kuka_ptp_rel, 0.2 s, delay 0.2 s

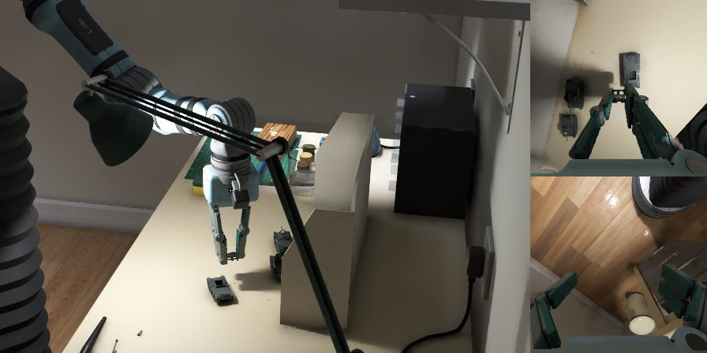R joints 31 24 82 22 -113 -3, 429 -354 100, 0 0 -100, 0 100 0, 120. L joints 37 21 63 17 -102 150, 462 366 68, 0 0 -100, -35 -94 0, 20. Torso joints 349. Camera 1554 -343 793, -74 53 -41, 57 82 2

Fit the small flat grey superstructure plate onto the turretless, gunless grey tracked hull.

L: PTP_REL {A1 0.41, A2 -0.48, A3 -0.59, A4 -0.58, A5 0.08, A6 0.09}
L: GRIP(14.6)
